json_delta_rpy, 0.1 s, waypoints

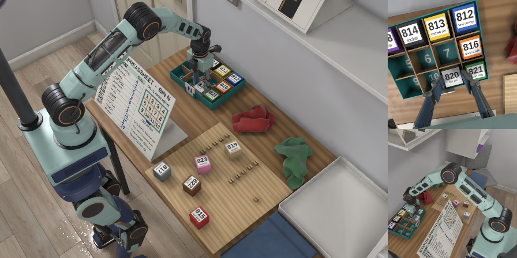R 602 75 866, 0 0 -100, 16 -99 0, 52. Base. Camera -92 -991 2251, 31 51 -80, 83 -56 -4

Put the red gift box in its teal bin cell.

{"arm": {"position": {"x": 0.0, "y": 0.0, "z": 5.0}, "rotation": {"roll": 0.3, "pitch": -0.3, "yaw": 0.0}}, "base": {"forward": -0.4, "left": -1.0, "turn_left": 0.0}}
